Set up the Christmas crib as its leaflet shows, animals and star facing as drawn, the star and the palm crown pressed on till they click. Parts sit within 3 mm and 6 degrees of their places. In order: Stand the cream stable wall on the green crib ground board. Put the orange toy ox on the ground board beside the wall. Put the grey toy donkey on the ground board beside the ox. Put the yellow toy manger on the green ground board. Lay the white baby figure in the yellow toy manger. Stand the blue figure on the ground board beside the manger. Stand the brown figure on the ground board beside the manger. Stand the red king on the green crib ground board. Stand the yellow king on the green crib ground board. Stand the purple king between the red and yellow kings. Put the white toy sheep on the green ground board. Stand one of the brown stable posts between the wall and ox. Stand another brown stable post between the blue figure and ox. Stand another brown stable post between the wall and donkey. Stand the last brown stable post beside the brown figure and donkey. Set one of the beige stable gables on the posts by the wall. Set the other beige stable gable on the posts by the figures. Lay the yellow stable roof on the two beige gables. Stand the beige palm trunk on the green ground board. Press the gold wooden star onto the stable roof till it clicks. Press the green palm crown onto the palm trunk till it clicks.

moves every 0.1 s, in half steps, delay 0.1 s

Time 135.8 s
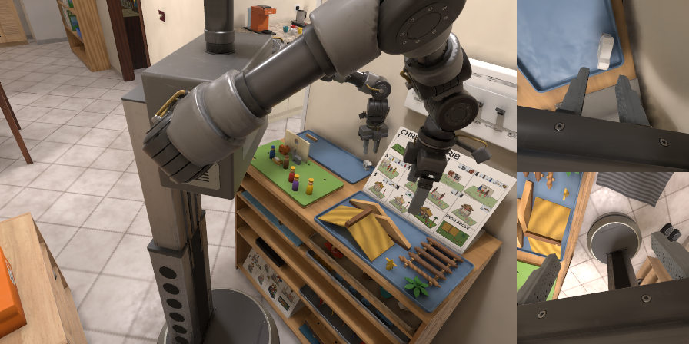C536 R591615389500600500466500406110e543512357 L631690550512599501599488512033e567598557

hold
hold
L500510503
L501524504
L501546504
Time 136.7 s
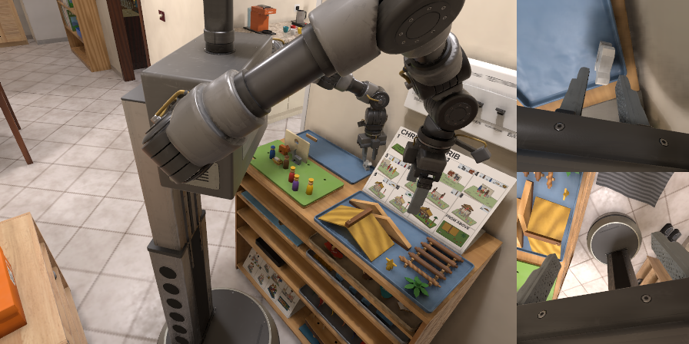C536 R591615389500600500466500406110e543512357 L632701551512599501599488512033e569604551

L504522499
L501512499
hold
hold
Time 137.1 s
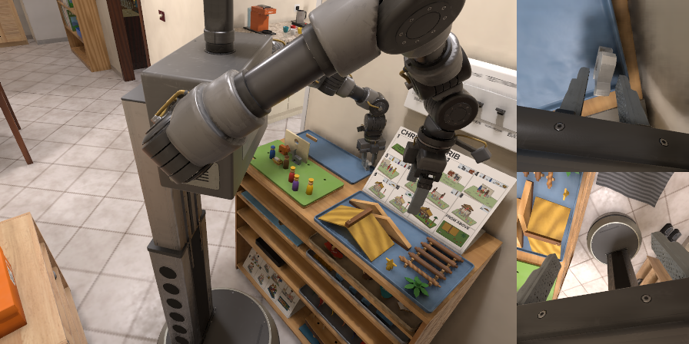C536 R591615389500600500466500406110e543512357 L632706551512599502599488512033e571607548

L499500501500500500467
hold
L500498500
hold
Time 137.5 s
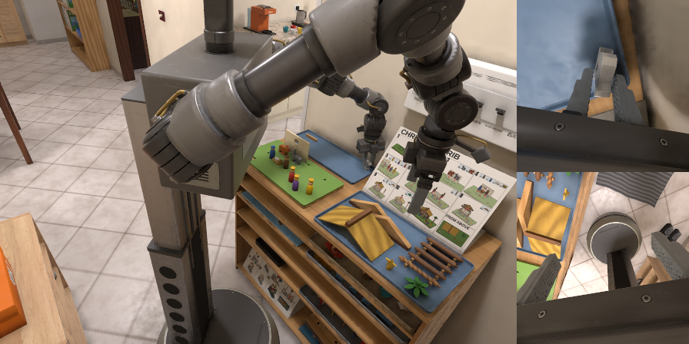C536 R591615389500600500466500406110e543512357 L632707551512599502599488512018e571607548

hold
L500500500
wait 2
L500482500
L499460501
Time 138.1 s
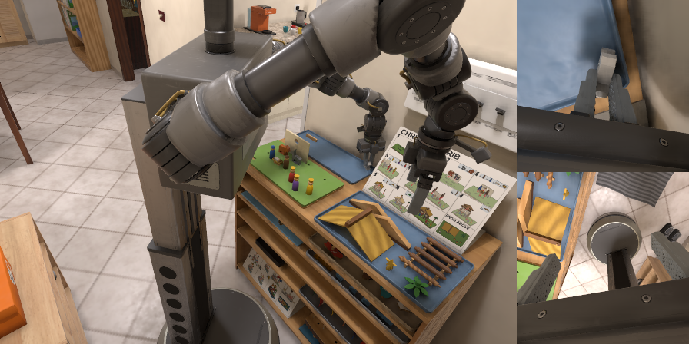C536 R591615389500600500466500406110e543512357 L632706551512599502599488512015e571607547

L489424506
L472400506499498501500
L436394508499494504500
L402410505499490507500
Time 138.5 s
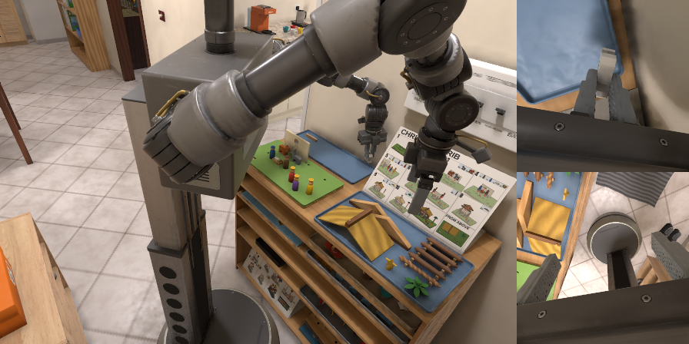C536 R591615389500600500466500406110e543512357 L630693552512599502598488513015e566600557

L377438511499486507500
L367464515497484509500
L364476518497484511500
L367476515497484511500
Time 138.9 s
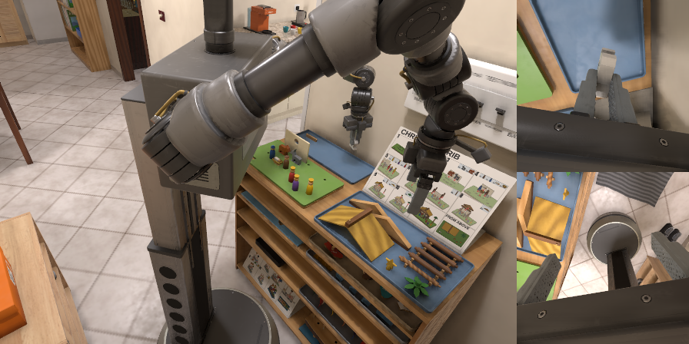C536 R590615389500600500466500406110e543512357 L608680554509600502597491521015e550590573

L369474514497484511500
L369476514496484510500
L366478514496484510500
L363480514499484510500
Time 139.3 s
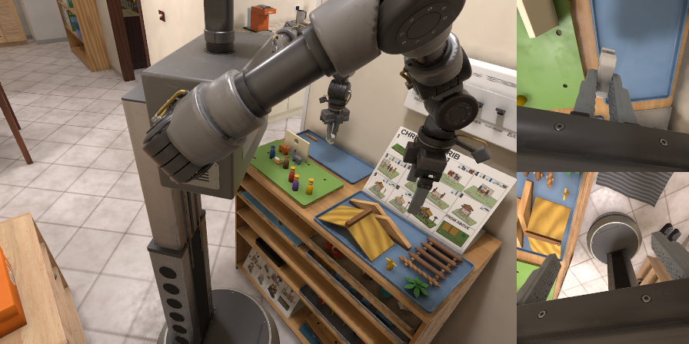C536 R591615389500600500466500406110e543512357 L582675556502600501595498532015e534579582

L362480515499484510500e418434523
L359478518497482509500
L360478517496482510500
L354476517497484511500
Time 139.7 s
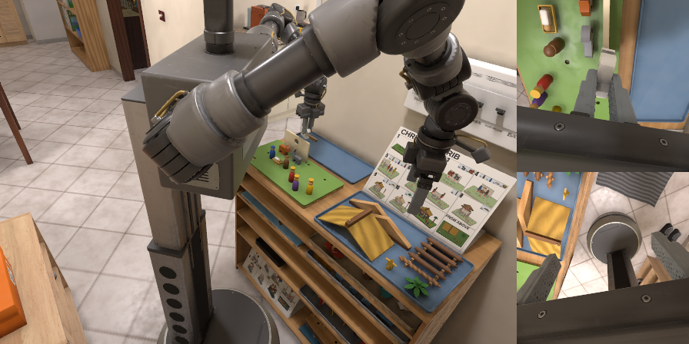C536 R591615389500600500466500406110e543513357 L555671558497600500591503542015e517565587

L357476517499484510500e414428497
L360476520497484509500e409434490
L364484521497484509500e412440487
L367502521497484509500e425456485
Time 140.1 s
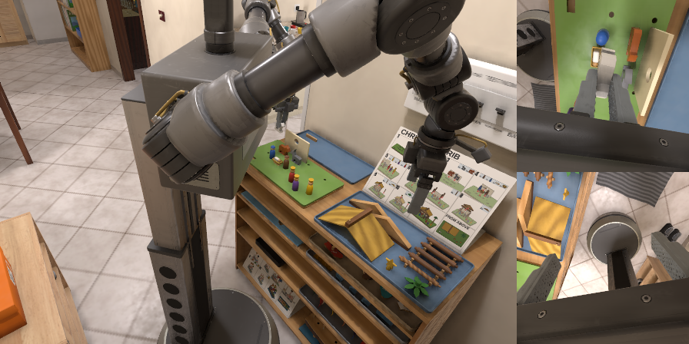C536 R591615389500600500466500406110e543512357 L527666561490600498585509552015e500550586

L388544514499486507500e460502498
L418586509499490504500e499546513
L456612505e538584521
L482618502500498503500e569592521
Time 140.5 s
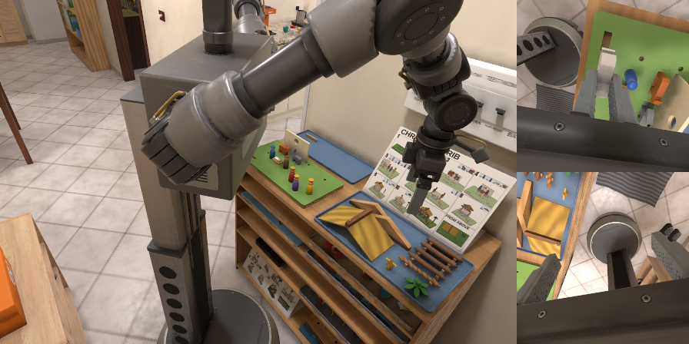C536 R590615389500600500466500406110e543512357 L504674563486599496579513560015e491550585

L499604501e589584512
L501580501e596564502
L500554500e574546496
L499532496e547532495
